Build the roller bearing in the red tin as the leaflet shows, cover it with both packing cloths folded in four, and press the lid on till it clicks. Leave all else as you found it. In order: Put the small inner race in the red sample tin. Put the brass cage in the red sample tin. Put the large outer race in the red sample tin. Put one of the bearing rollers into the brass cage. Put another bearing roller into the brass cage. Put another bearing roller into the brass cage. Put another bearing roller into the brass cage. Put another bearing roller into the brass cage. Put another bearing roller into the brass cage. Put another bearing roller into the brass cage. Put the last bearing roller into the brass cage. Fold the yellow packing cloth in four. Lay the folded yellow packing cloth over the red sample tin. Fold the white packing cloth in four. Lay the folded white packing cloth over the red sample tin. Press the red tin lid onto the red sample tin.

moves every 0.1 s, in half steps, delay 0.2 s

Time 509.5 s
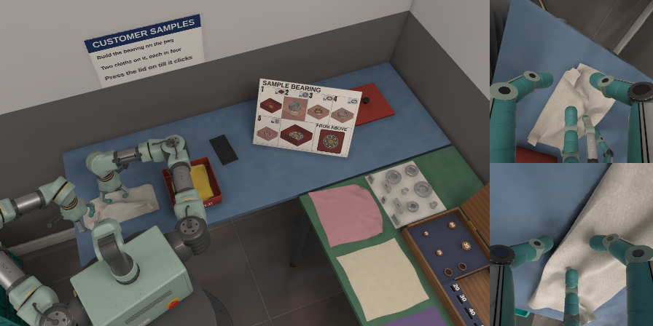C558 R370887454501600500535500406051t500466646i529516647m471517647e440821463 L350868416500600500401500517051t500533647i529483647m471483646e306785367

R501508498
R501508498
R503510499
Rm499500500
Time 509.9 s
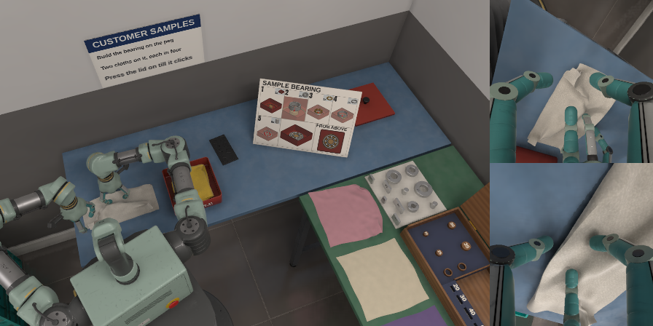C558 R370888454500600500535500406051t500466646i529516647m471517647e439822463 L350868416500600500401500517051t500533647i529483647m471483646e306785366

R503508499i500501500
R503506499
Ri500501501m499500501
hold
hold
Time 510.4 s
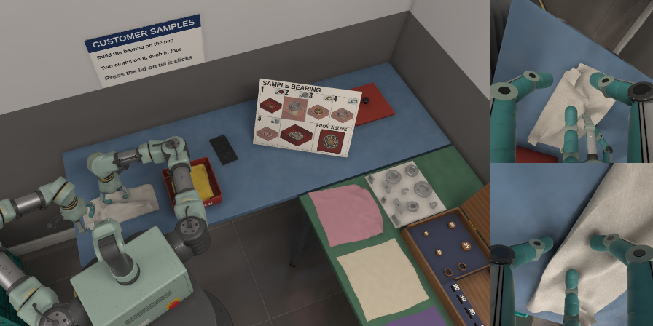C558 R370888454500600499535499406051t500466646i529516646m471517646e439822463 L350868416500600500401500517051t500533647i529483647m471483646e306785367

hold
Rt500502500i498499500m501498500
Rt500508498i490495497m510494497
R503504499t500503499i496498499m503498499
R503504499502500501500t500509498i488494497m511494497
Rt500498501i502501502m498501502
Rt500505499i494496499m506496499
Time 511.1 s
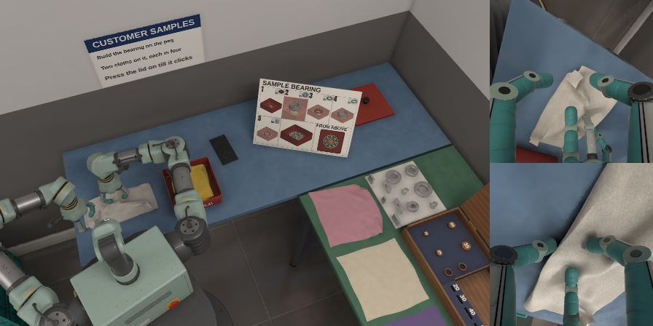C558 R370889454500600499535499406039t500472645i524514644m476514644e439822463 L350868416500600500401500517051t500533647i529483647m471483646e306785367

R503502499t500512496i487492495m514492495
R503504499
Rt500507499i493496498m507496498
R501500498t500500502i500501502m500500502
